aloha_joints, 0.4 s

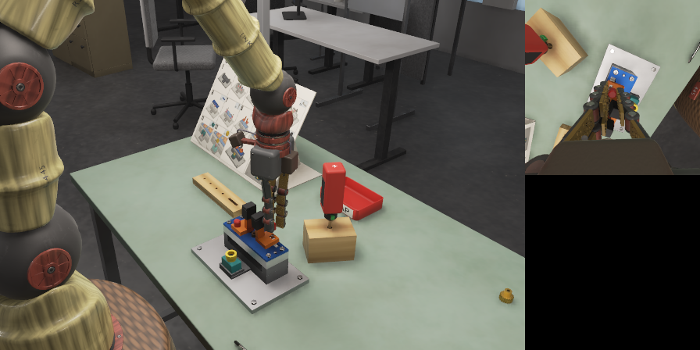R joints -2 5 28 110 0 37 75, 493 16 137, -1 -1 -100, -95 -30 1, 13. Torso joints 255. Camera -100 -562 735, 60 61 -51, 71 -70 0
[-0.034, 0.096, 0.489, 1.914, -0.007, 0.645, 1.309, 0.10, 0.255]

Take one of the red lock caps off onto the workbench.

[-0.013, 0.023, 0.439, 1.928, -0.006, 0.752, 1.321, 0.05, 0.255]
